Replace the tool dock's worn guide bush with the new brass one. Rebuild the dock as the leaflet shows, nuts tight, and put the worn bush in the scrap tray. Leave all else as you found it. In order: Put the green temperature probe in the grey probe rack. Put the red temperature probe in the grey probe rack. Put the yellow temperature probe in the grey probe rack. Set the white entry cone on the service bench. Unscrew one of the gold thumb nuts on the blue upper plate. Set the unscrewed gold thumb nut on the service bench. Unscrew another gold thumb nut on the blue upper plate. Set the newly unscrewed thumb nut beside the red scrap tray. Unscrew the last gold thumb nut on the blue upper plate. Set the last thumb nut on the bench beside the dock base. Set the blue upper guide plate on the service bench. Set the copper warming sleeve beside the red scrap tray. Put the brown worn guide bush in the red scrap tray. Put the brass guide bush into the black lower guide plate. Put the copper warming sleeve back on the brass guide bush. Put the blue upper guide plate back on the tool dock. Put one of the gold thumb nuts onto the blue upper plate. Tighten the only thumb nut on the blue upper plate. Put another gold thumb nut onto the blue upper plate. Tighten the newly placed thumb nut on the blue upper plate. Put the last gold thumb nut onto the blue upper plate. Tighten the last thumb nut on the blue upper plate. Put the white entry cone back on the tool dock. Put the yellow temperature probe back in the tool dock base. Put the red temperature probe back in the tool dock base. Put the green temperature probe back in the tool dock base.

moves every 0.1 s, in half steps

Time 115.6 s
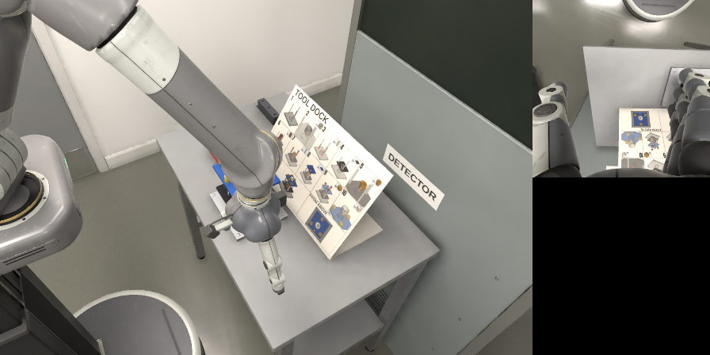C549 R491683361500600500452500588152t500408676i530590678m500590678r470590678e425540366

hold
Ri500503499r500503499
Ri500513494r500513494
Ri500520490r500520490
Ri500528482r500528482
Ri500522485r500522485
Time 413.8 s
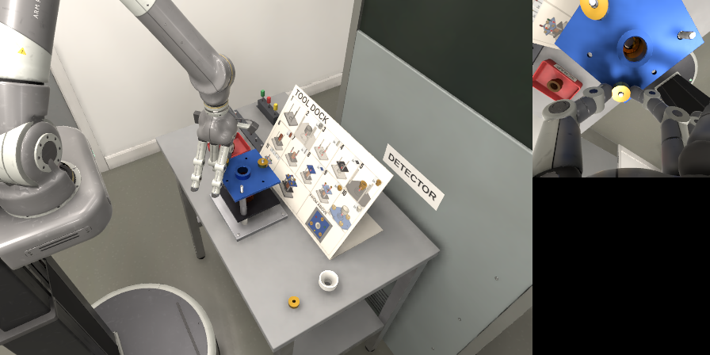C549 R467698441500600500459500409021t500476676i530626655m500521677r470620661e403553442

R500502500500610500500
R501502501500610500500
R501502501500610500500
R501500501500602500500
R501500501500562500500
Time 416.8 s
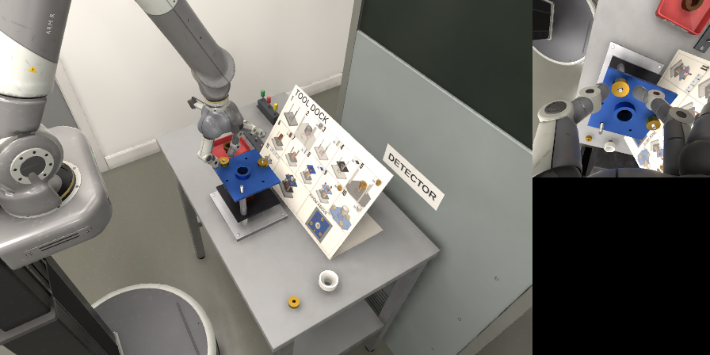C549 R467695441500600500558500582033t500470676i530625657m500527678r470624657e424541413

R500500500500388500500
R500500500500388500500
R500500500500388500500
R501500499500388500500
R500500500499388501500
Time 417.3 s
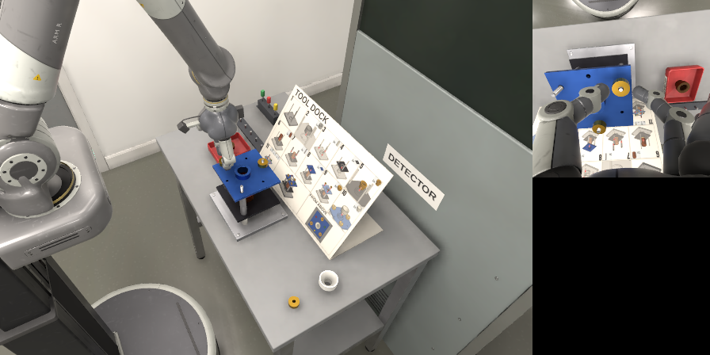C549 R467695441501600500454500589033t500470676i530625657m500527678r470624657e430541405

R500500500499388501500
R500500500501388501500
R499502499501388501500e521504475
R500506497500388500500
R500512500500388500500
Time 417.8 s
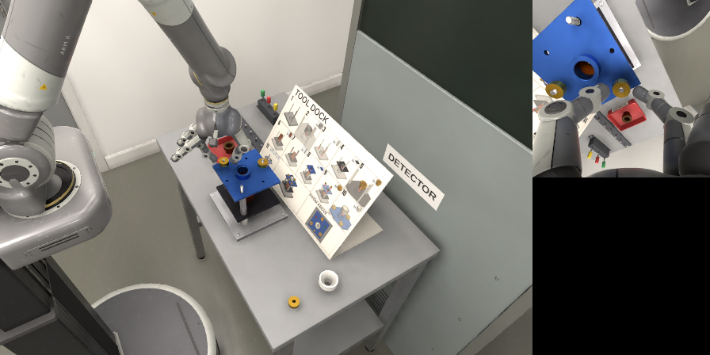C549 R467695441500600500400500500033t500470676i530625657m500527678r470624657e437542398

R500514500500388500500
R501512499500396500500
R500506500500436500500
hold
hold
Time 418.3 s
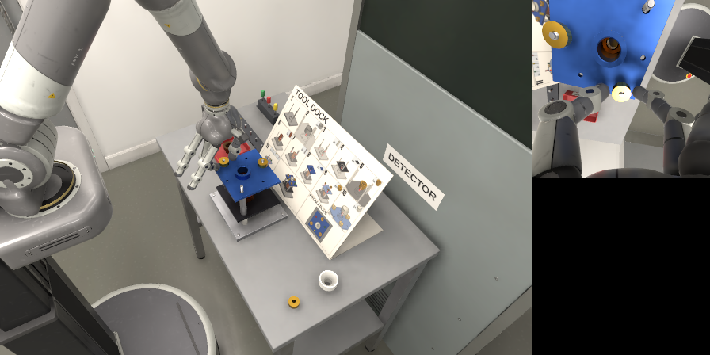C549 R467698441500600500425500434033t500470676i530625657m500527678r470624657e443545393

hold
R501500499500500500500t500505500m500496500
Rt500505499i500499501m500493498r500499501
Rt500516495i500496504m500477492r500495504
Rt500504499i500499500m500494499r500500501
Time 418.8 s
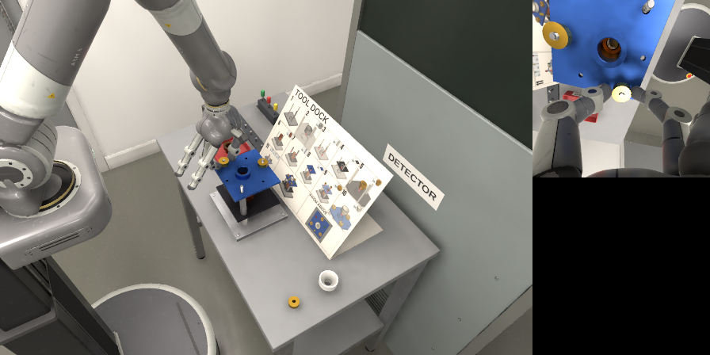C549 R467698441500600500425500434023t500476675i530624658m500522677r470623658e443545393

Rt500514495i500497502m500479492r500496503
Rt500515494i500494505m500476490r500493506
Ri500493505m500476490
Rt500513496i500494505m500479492r500492506
Rt500512496i500495503m500480492r500492506
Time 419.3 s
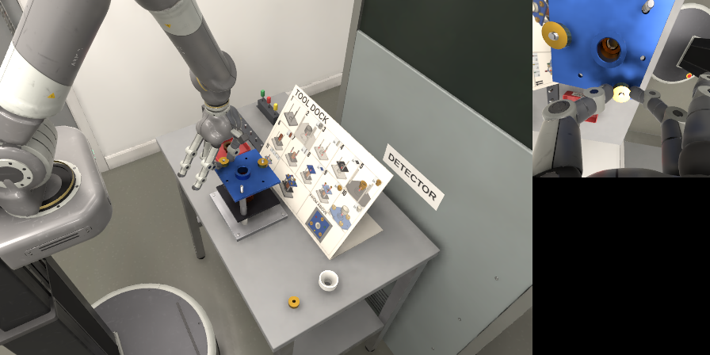C549 R467698441500600500425500434020t500477675i530611668m500521677r470615665e443546393

Rt500511496i500498501m500481493r500492505
Rt500510497m500483494r500492505
Ri500509493r500508494
Ri500516488r500518486
Ri500516487
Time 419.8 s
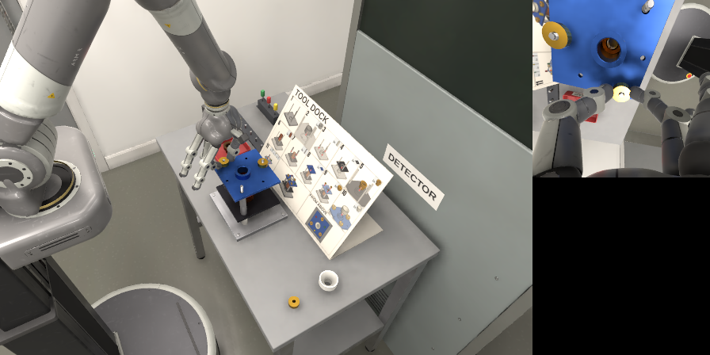C549 R467698441500600500425500434020t500477675i530616664m500521677r470615664e443545393

Rr500511491
hold
hold
hold
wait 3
R499500501500548500500
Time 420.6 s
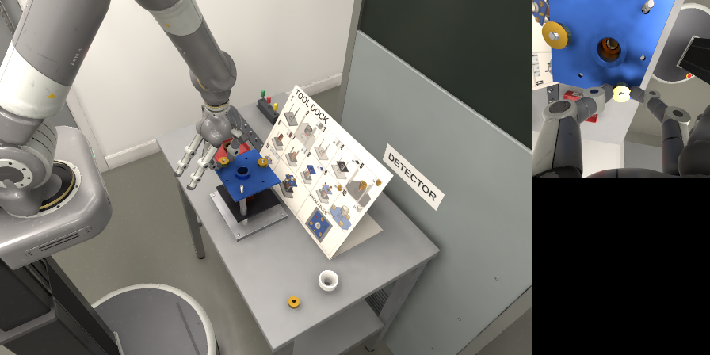C549 R467698441500600500425500434020t500477675i530626656m500521677r470626655e443545393

R499500501500598500500
R499500501500614500500
R499500501500614500500
R501500501500612500500
R501500501500612500500
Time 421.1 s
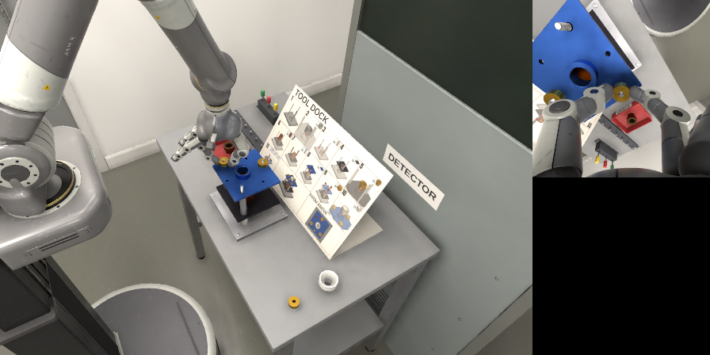C549 R467698441500600500405500530020t500477675i530626656m500521677r470626655e437544400

R501500501500612500500e471494536
R501500501499612499500
R503500503499612499500
R503500503500614500500
R503500500500614500500
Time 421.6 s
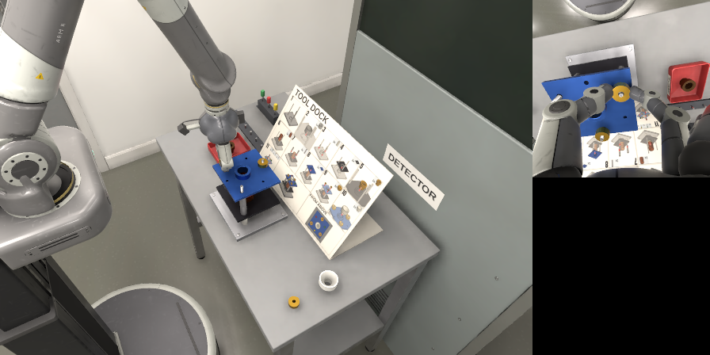C549 R467698441500600500482500598020t500477675i530626656m500521677r470626655e430543410

R503500500500612500500
R503500500499612499500
R503500500499614499500
R504500499500612500500
R504500499500612500500
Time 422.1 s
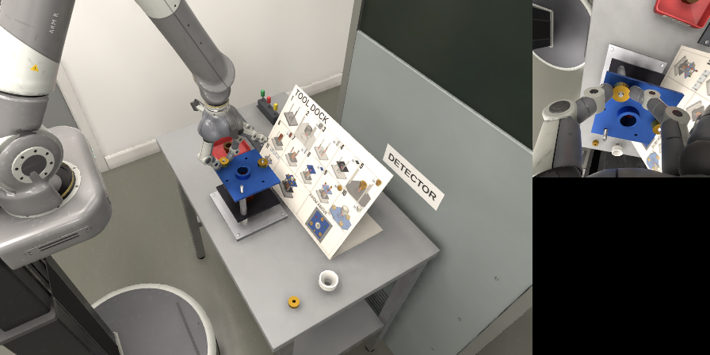C549 R467698441499600500579500561020t500477675i530626656m500520677r470626655e424543417

R503500497499612499500
R503500497499612499500
R501500499500614500500
R500500497500614500500e466512540
R500500497499612499500
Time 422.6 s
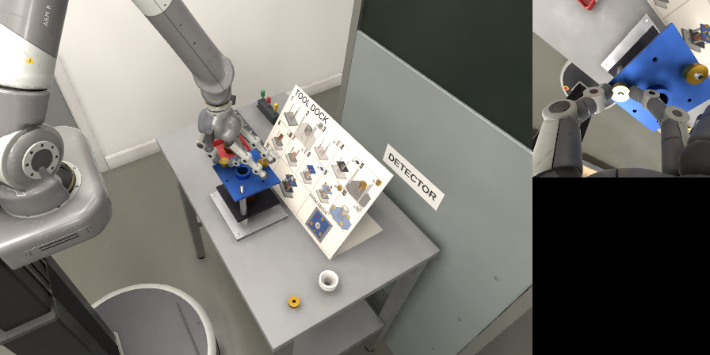C549 R467698441499600500590501457020t500476676i530626656m500520677r470626655e416546427

R500500497499612499500
R500500497500612500500
R499500499500612500500
R499500499499612499500
R500500500499612499500
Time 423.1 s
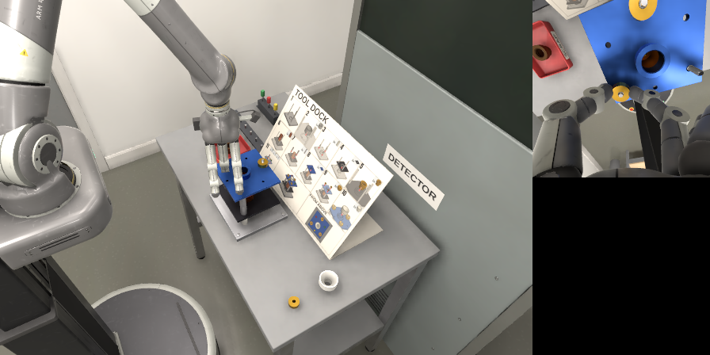C549 R467698441500600500504500400020t500476675i530626656m500520677r470626655e406551438

R500500500500612500500
R500500500500612500500
R500502500500612500500
R499500501500612500500
R499500501500612500500
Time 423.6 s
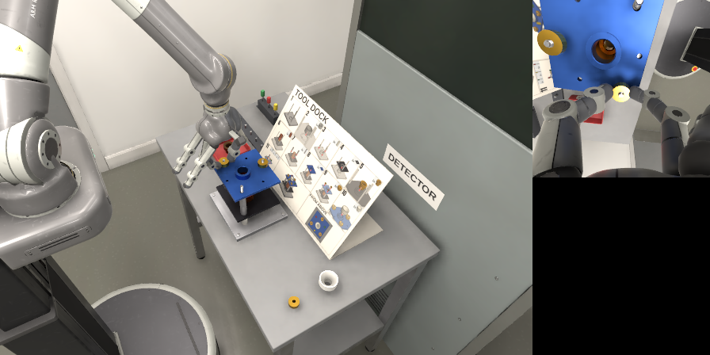C549 R467698441500600500413500451020t500477675i530626656m500520677r470626655e396561450

R501502501500604500500
R501500501500564500500
R501500501
R501500501500502500500
hold
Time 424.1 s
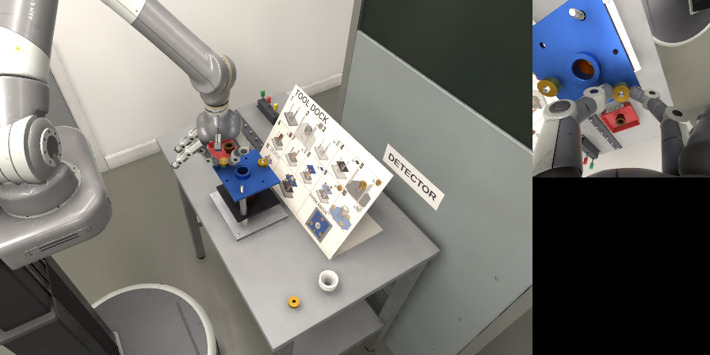C549 R467698441500600500400500500020t500477675i530626656m500521677r470626655e391568456

hold
Rt500508497m500487495
R501498501500490500500t500503499m500496499
R501490501500450500500t500499500m500501500
R500484500500406500500t500498500m500502500
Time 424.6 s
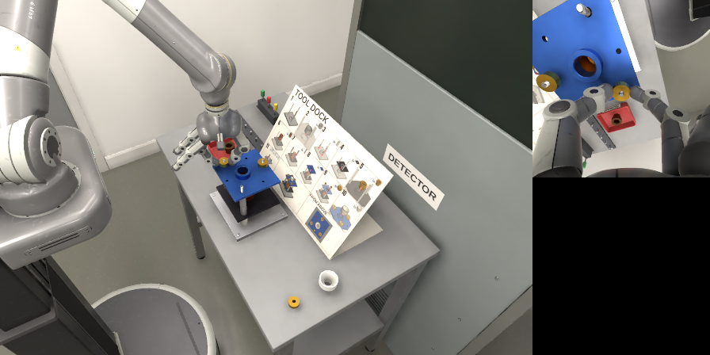C549 R467697441500600500401500484022t500476675i530626656m500522678r470626655e392565454

R500486497500386500500t500496500m500502500
R500490497500386500500t500496500m500502499
R500496500500386500500m500503500
R500498500500386500500t500497500i500499501r500499501
R501498499500388500500
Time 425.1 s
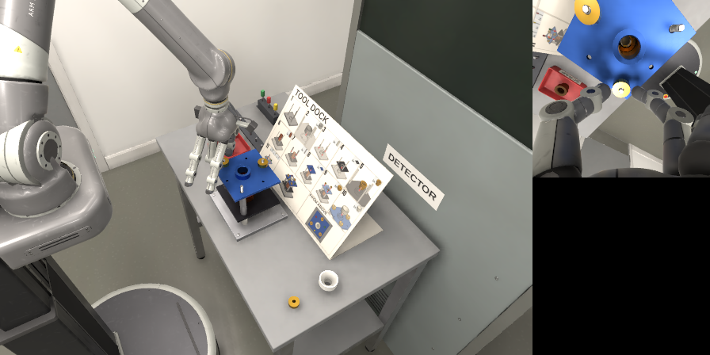C549 R467695441500600500469500405030t500472676i530626656m500526678r470626655e402552440

R501500499500388500500m500502500
R500500500500388500500r500499501
R501498501500388500500
R500498500500388500500
R500500500499388501500
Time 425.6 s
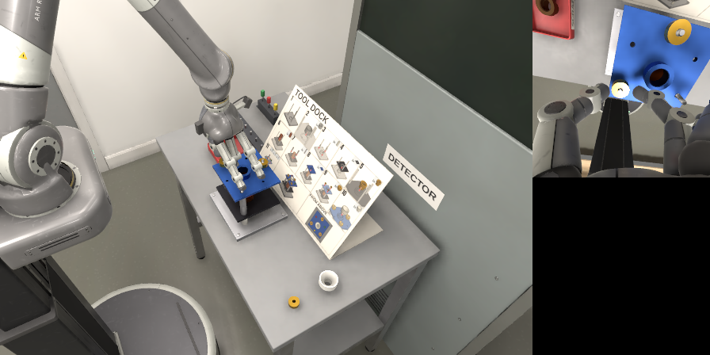C549 R467695441500600500570500429033t500471676i530625656m500527678r470625657e411545429

R500500500499388501500
R500500500500388500500
R500500500501388501500
R500500500501388501500
R500498500500388500500
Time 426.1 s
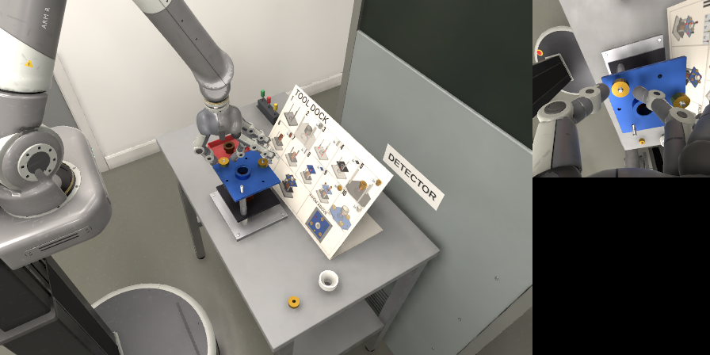C549 R467695441500600500595500530033t500471676i530625656m500528678r470625657e420542419

R500498500500388500500e521496475
R499500499500388500500
R500500500500388500500
R500500500499388501500
R500500500499388501500
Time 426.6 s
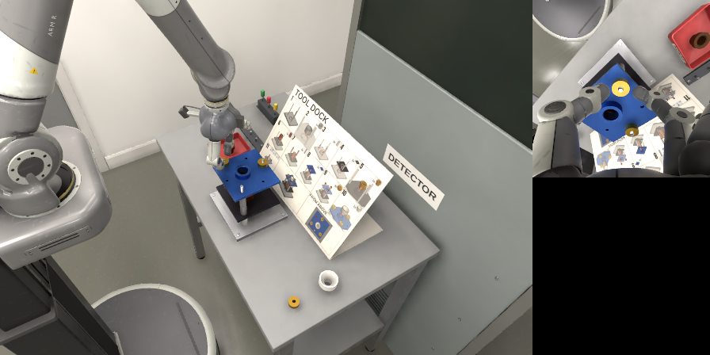C549 R467695441500600500517500598033t500471676i530625656m500528678r470625657e426541411

R500500500500388500500
R500500500501388501500
R499500499501388501500
R501500499500388500500
R500500500500388500500
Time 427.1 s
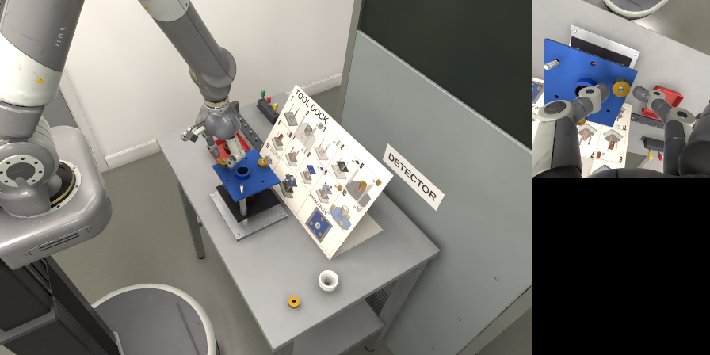C549 R467695441500600500420500561033t500471676i530625656m500528678r470625657e433541403

R500502500500388500500e519504477
R500506497500388500500
R499510499500388500500
R500514500500390500500
R500514500500396500500
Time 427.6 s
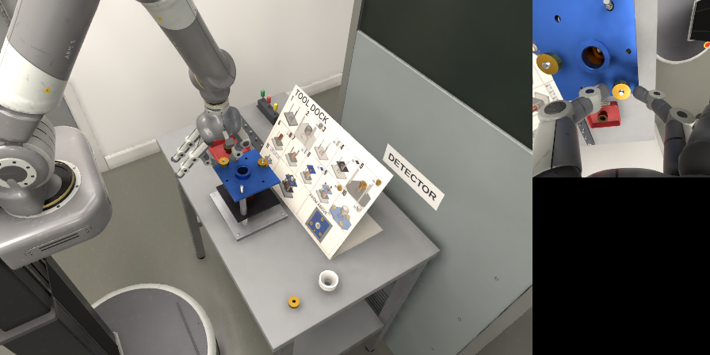C549 R467697441500600500409500458033t500471676i530625656m500528678r470625657e440544396

R500508500500436500500
R500502500500480500500
hold
hold
Rt500504500m500497500
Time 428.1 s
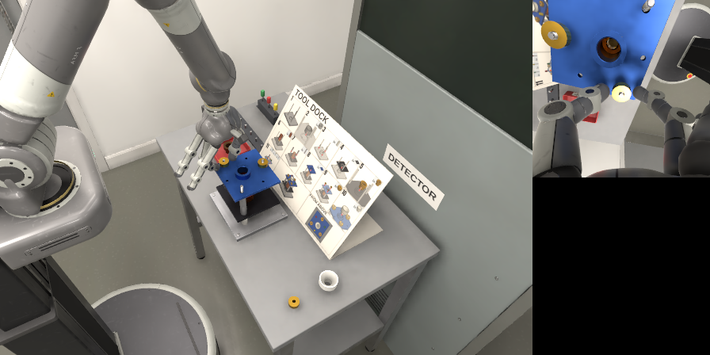C549 R467698441500600500425500434033t500471676i530625656m500528678r470625657e442545394

Rm500496500
Rt500504500
Rt500500501m500500501
Rt500507498i500497503m500489497r500498502
Rt500502500i500500501m500498500r500499500
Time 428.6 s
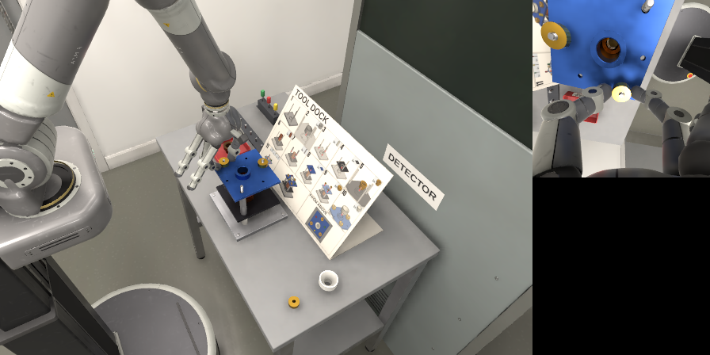C549 R467698441500600500425500434023t500475675i530624657m500522677r470624657e442545394

Rt500508497i500497503m500488496r500498501
Rt500513496i500494505m500481493r500495504
Ri500490508r500493505
Ri500491507r500493505
Rt500510497i500492506m500484495r500495504
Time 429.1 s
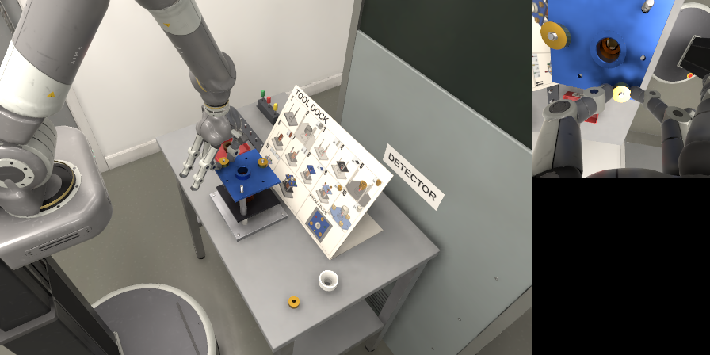C549 R467698441500600500425500434021t500477675i530615665m500521677r470609670e442545394

Rt500508497i500492505m500487495r500499501
Rt500507498i500492505m500488496r500501499
Ri500508493m500489496r500508494
Ri500518486r500510492
Ri500517487r500513489
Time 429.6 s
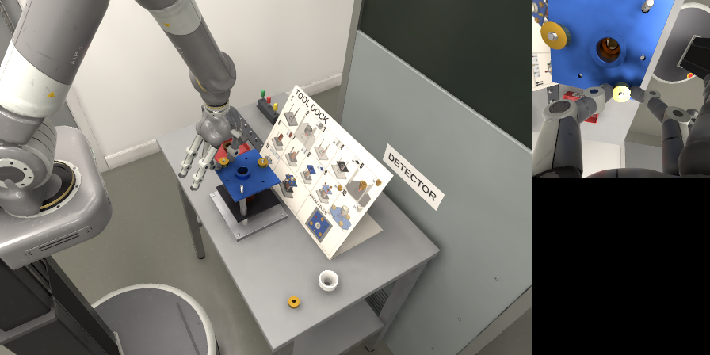C549 R467698441500600500425500434021t500477675i530620660m500521677r470615665e442545394

Ri500510492r500513489
hold
hold
hold
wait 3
R500500500500548500500
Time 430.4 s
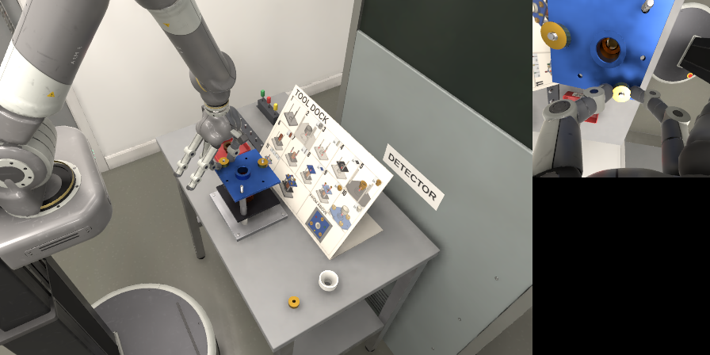C549 R467698441500600500425500434021t500477675i530626655m500521677r470626656e442545394

R500500500500596500500
R499498501500612500500e474490533
R500498500500614500500
R501500501500612500500
R501500501500612500500
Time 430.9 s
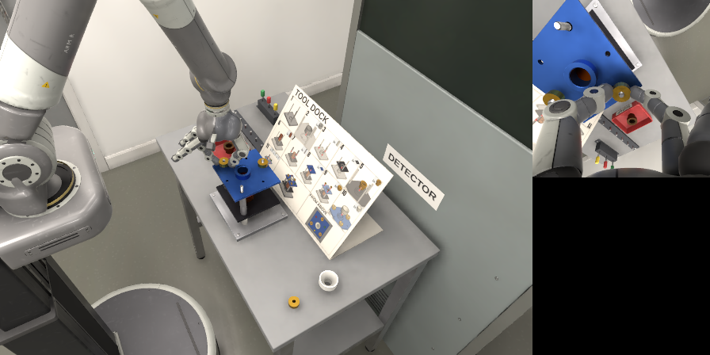C549 R467698441500600500405500530021t500477676i530626655m500522677r470626655e436543402

R501500501500612500500
R501500501500612500500
R501498501499612499500
R501498501499612499500e469498534
R501500501500612500500
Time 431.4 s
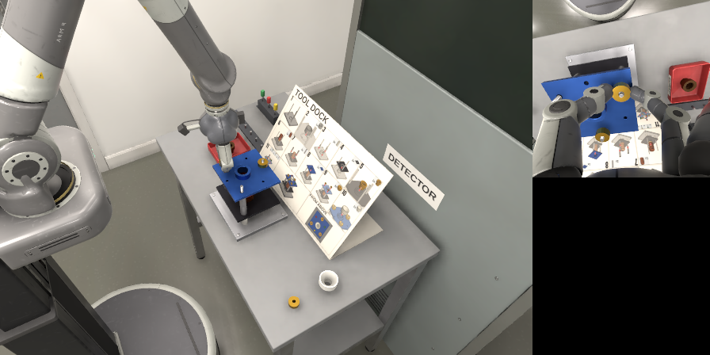C549 R467698441500600500482500598021t500476676i530626655m500521677r470626655e430543411

R503500500501612499500
R503500500500612500500
R503500500500612500500
R503500500499612499500
R503500500499612499500e468506539
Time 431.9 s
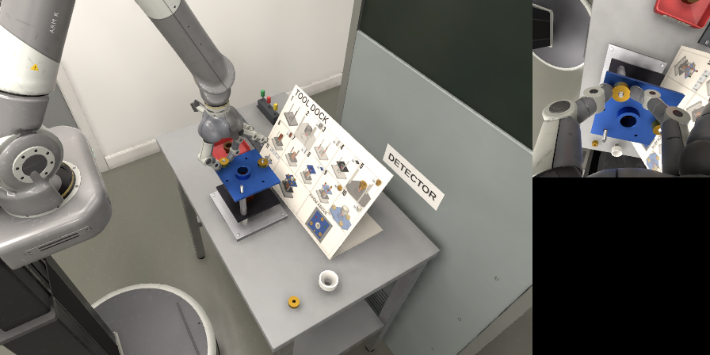C549 R467698441500600500579500561021t500476676i530626655m500521677r470626655e423544419

R501500499500612500500
R501500499500612500500
R503500497500612500500
R501500499499612499500
R501500499499614499500
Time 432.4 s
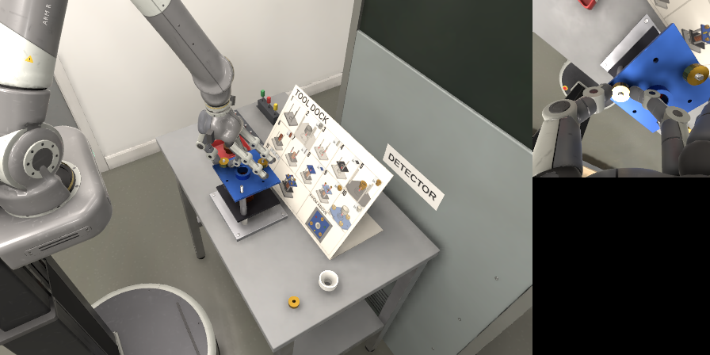C549 R467698441500600500591500458021t500476676i530626655m500521677r470626655e415546428

R500500497500614500500e463518543
R500500497500612500500
R499500499500612500500
R499500499499612499500
R500500500499612499500
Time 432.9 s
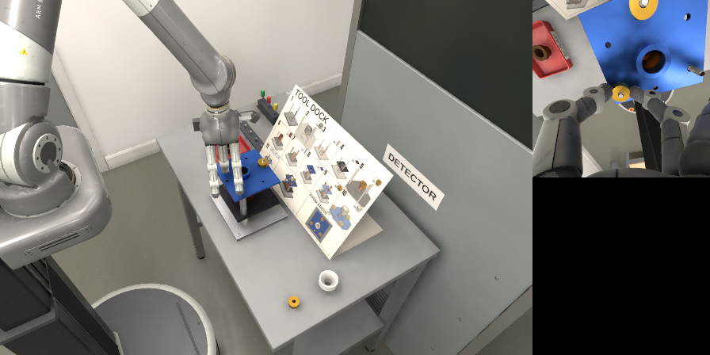C549 R467698441500600500504500400021t500476676i530626655m500521677r470626655e405552440

R500500500500612500500
R500500500500612500500
R500500500500612500500
R500500500500612500500
R500500500500612500500
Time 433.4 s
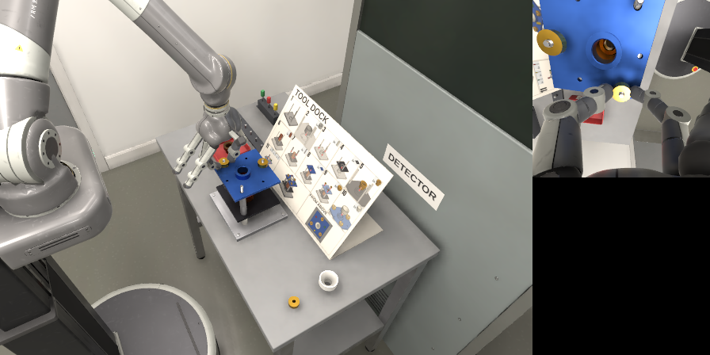C549 R467698441500600500413500451021t500477676i530626655m500522677r470626655e394563452

R500500500500604500500
R500500500500564500500
R500500500500520500500
hold
hold
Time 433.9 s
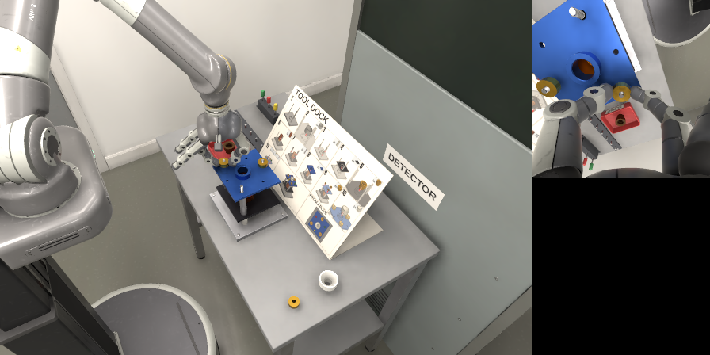C549 R467698441500600500400500499021t500477676i530626655m500522677r470626655e390570457

R500498500t500504499m500494498
R500496500500492500500t500501500m500500501
R500490500500452500500t500498500m500502500
R500484500500408500500t500497500m500503500
R500486497500390500500t500496500m500503499
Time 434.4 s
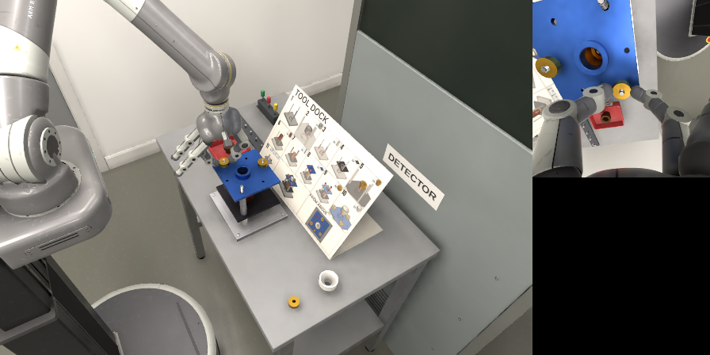C549 R467696441500600500407500463025t500475676i530626655m500524678r470626655e392564453

R501490499500388500500m500503500
R500496500499388501500t500497500
R500498500499388501500i500499501r500499501
R500500500500386500500t500498500
R500500500500386500500m500501500
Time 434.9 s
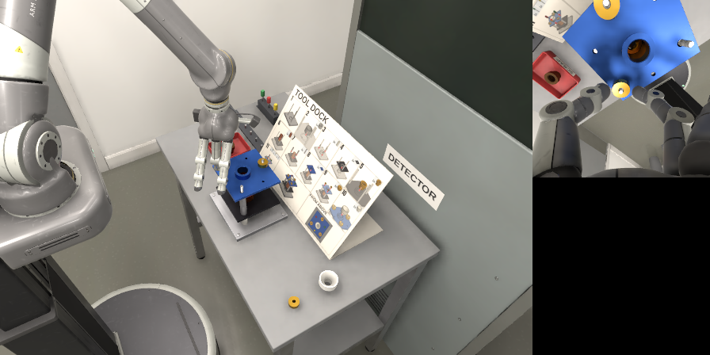C549 R467695441500600500491500400032t500471676i530626656m500527678r470626656e403552440

R500498500500388500500i500499501r500499501
R500498500501388501500
R500500500501388501500
R501500499500388500500
R500500500500388500500
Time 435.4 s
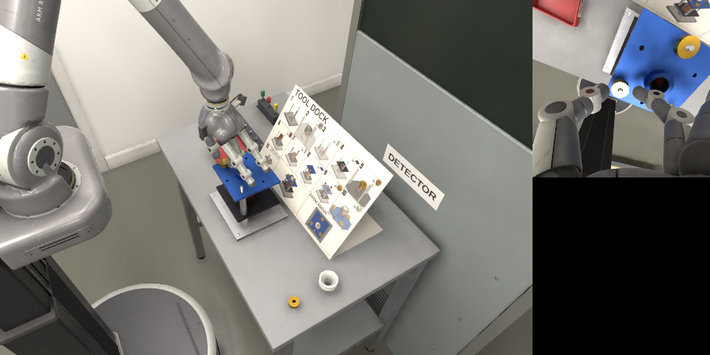C549 R467695441500600500584500446033t500470676i530625657m500527678r470625657e412545428

R500498500500388500500
R500498500500388500500e524492470
R500500500500390500500
R500500500499390501500
R500500500499388501500
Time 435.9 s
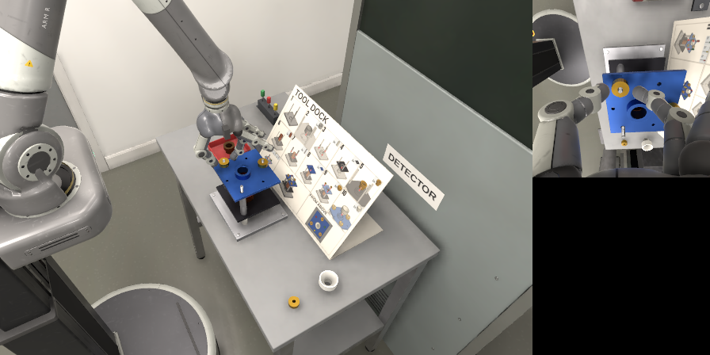C549 R467695441501600500587500549033t500470676i530625657m500527678r470625657e420542419

R500500500501388501500
R499500499501388501500
R500500500500388500500
R500500500500388500500
R500500500500388500500
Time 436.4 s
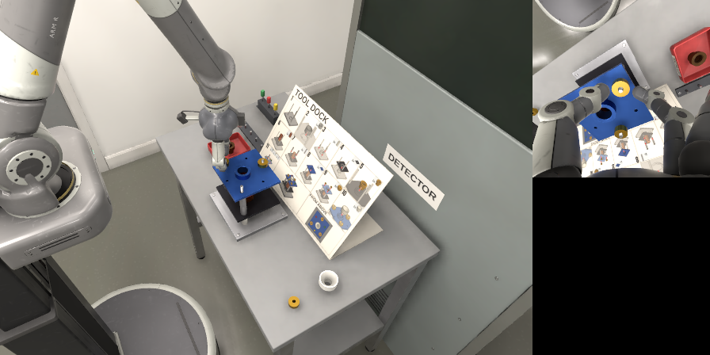C549 R467695441500600500496500600033t500470676i530625657m500527678r470625657e427541410

R499500499500388500500
R499500499500388500500e519500477
R500500500500388500500
R500500500500388500500
R501500499500388500500
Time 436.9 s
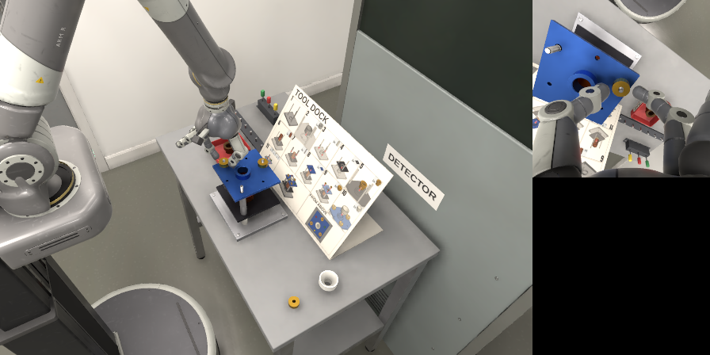C549 R467695441500600500409500542033t500470676i530625657m500527678r470625657e433542403

R501506499499388501500
R500512500499388501500
R500514500500388500500
R500512500500396500500e525512482
R500506500500436500500e513506490
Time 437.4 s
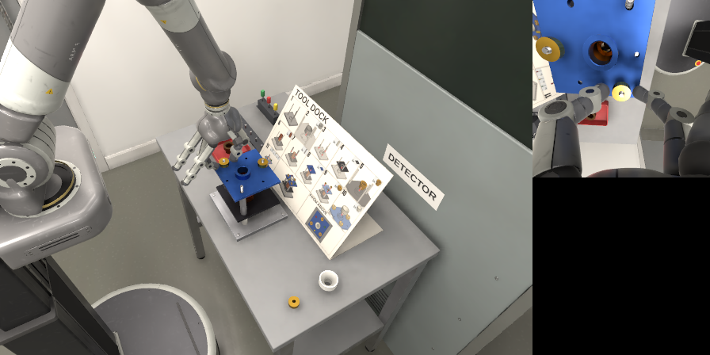C549 R467698441500600499419500441033t500470676i530625657m500527678r470625657e441545396

hold
hold
hold
Rt500505500m500496500
hold
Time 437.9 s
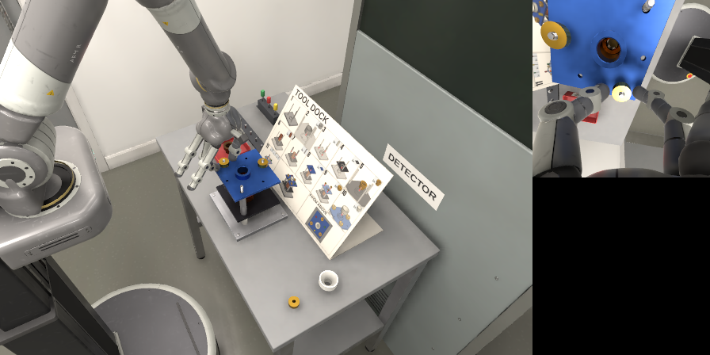C549 R467698441500600500425500434032t500471676i530625657m500527678r470625657e442545396

Rt500505500m500496500
Rt500505500m500495500
Rt500506498m500492498r500499501
Rt500519492i500496503m500473488r500495504
Rt500529486i500492506m500458477r500493506
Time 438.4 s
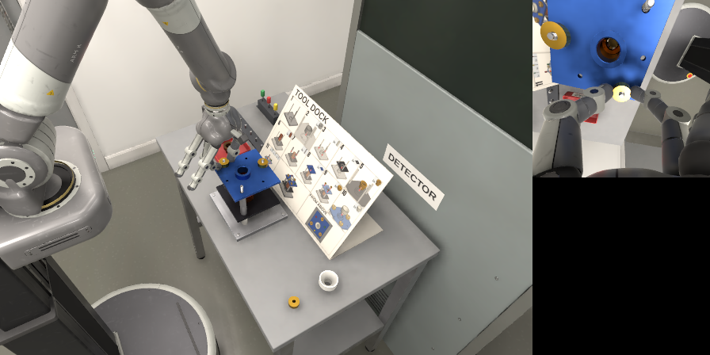C549 R467698441500600499425500434021t500477675i530622659m500521677r470622659e442545396

Rt500527487i500492507m500460479r500493506
Rt500526489i500492506m500462481r500492506
Rt500525489i500492506m500463481r500492506
Ri500492506m500463482r500492506
Rt500524489i500492505m500464482r500492505
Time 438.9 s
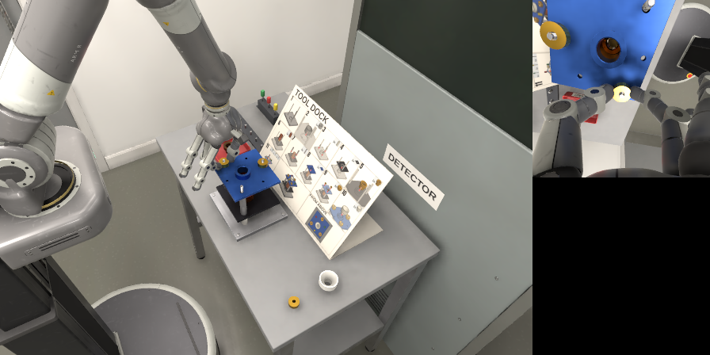C549 R467698441500600499425500434019t500478675i530611668m500521677r470611668e442545396

Rt500524490i500492505r500492505
hold
R499496499t500523490i500494503m500465483r500493504
Ri500494503r500494503
hold
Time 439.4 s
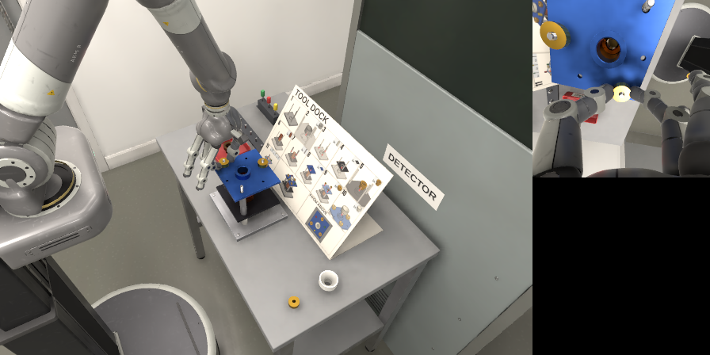C549 R467698441500600499425500434019t500478675i530601674m500521677r470601674e442545396

Ri500495502r500496502
Ri500496502r500496502
Ri500516490r500516490
Ri500520488r500520487
Ri500520487r500520487
Ri500516487r500517487
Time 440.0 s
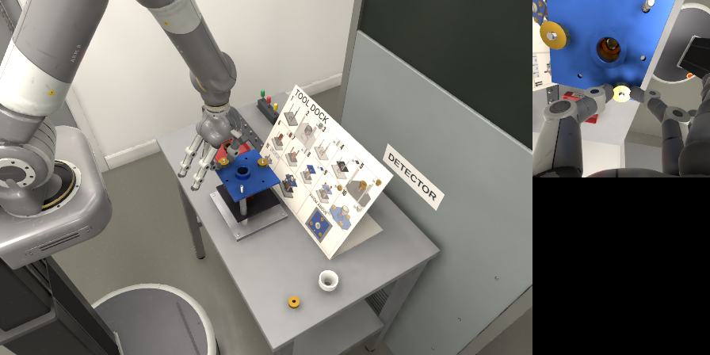C549 R467698441500600499425500434019t500478675i530617663m500521677r470618663e442545396

Ri500511491
hold
hold
hold
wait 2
R499498499500546500500
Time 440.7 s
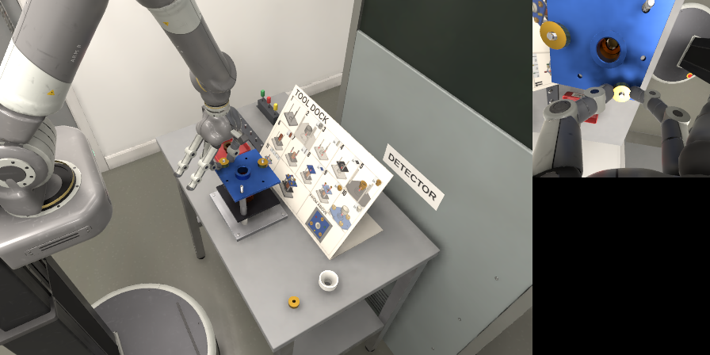C549 R467698441500600499422500438019t500478675i530626656m500521677r470626656e442545396

R499498499500592500500
R499496501501608499500
R499496501501610499500
R499498501500610500500
R499498501500608500500e472494532
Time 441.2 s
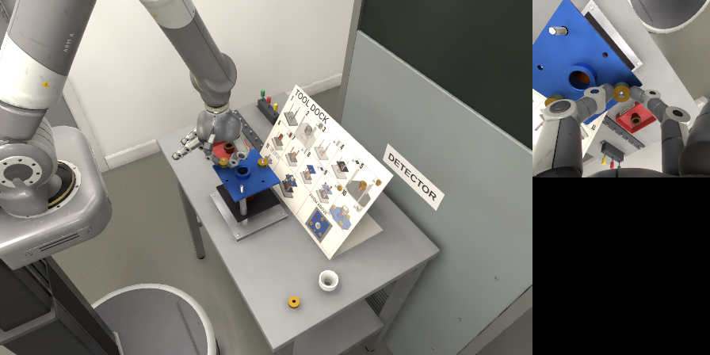C549 R467698441500600500403500526019t500478675i530626656m500521677r470626656e436544403

R500496503500606500500
R501496501500608500500
R501498501500608500500
R501496501499608499500
R501496501499608499500
